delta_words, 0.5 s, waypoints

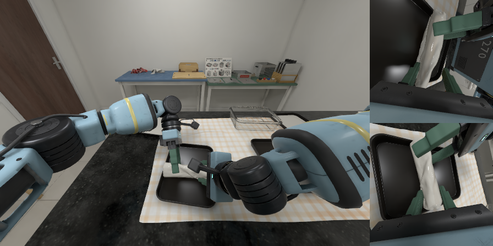R 58 363 239, -30 75 59, 7 -60 80, 40. L -26 357 252, 14 70 -69, -8 -69 -72, 56. Base. Head 0 35. Camera 402, 0 57 82, 100 0 0

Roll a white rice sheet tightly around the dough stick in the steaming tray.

R right 1 down 2 away 2 tipnear 10 tipleft 1 close 3 L left 2 up 11 away 10 tipaway 0 B500500500
